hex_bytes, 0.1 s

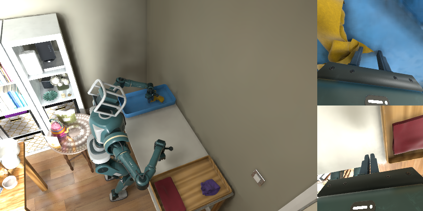R 71 1538 856, -1 100 -1, 39 0 -92, 4. L -11 1669 1610, 3 100 3, -72 5 -69, 41. Base. Camera 2451, 3 73 68, 100 -4 0

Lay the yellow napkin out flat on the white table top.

800800800800800800EDF8017F780A8008008009FD800800800
